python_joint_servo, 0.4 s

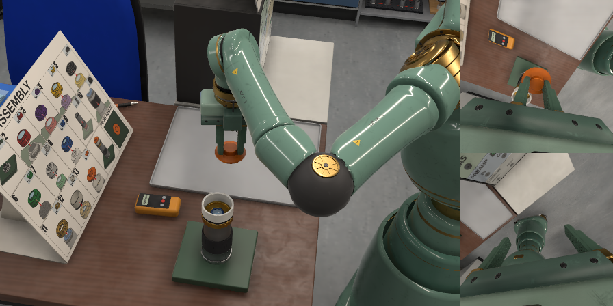R joints 124 44 -89 123 -105 117 -139, 380 -158 348, 0 0 -100, 0 -100 0, 110. L joints 50 82 -34 122 131 -123 25, 384 399 224, 0 -1 -100, -82 -58 0, 26. Torso joints 279. Base. Camera -87 1172 1032, 39 -63 -67, -84 -54 3
right.servo_j([2.157, 0.761, -1.546, 2.142, -1.835, 2.044, -2.422])
right.gripper.move(0.110)
left.servo_j([0.880, 1.427, -0.592, 2.133, 2.288, -2.143, 0.434])
left.gripper.move(0.026)
torso.move(0.279)
base.move(0.000, 0.000, 0.000)

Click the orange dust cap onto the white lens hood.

right.servo_j([2.157, 0.759, -1.547, 2.141, -1.836, 2.045, -2.422])
left.servo_j([0.759, 1.741, -0.661, 2.052, 2.202, -1.737, -0.047])
left.gripper.move(0.019)
